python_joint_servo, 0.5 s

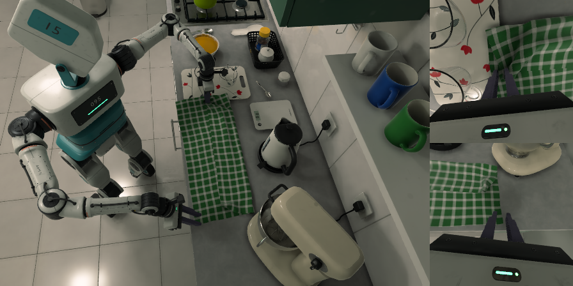R joints 87 25 -93 69 83 -46 10, 697 -63 52, 50 38 -78, 60 -80 0, 26. L joints 123 95 -124 115 85 -90 69, 341 469 25, 2 3 -100, 74 -67 0, 19. Torso joints 372. Camera 898 -325 1237, -26 43 -86, 80 59 5
right.servo_j([1.519, 0.438, -1.626, 1.205, 1.447, -0.808, 0.169])
right.gripper.move(0.026)
left.servo_j([2.154, 1.653, -2.166, 2.010, 1.488, -1.569, 1.210])
left.gripper.move(0.019)
torso.move(0.372)

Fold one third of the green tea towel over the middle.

right.servo_j([1.525, 0.446, -1.576, 1.169, 1.599, -0.874, -0.088])
right.gripper.move(0.040)
left.servo_j([2.153, 1.659, -2.166, 2.010, 1.486, -1.570, 1.206])
left.gripper.move(0.030)
torso.move(0.374)
